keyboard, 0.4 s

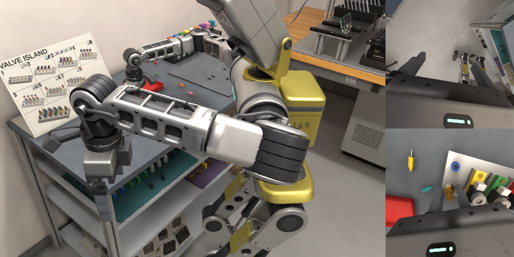R -225 755 1211, 0 100 0, -27 0 -96, 31. L -153 488 469, 0 100 0, 0 0 100, 110. Base. Camera 805, 0 59 81, 100 -1 0

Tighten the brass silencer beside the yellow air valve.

R> e1 x15
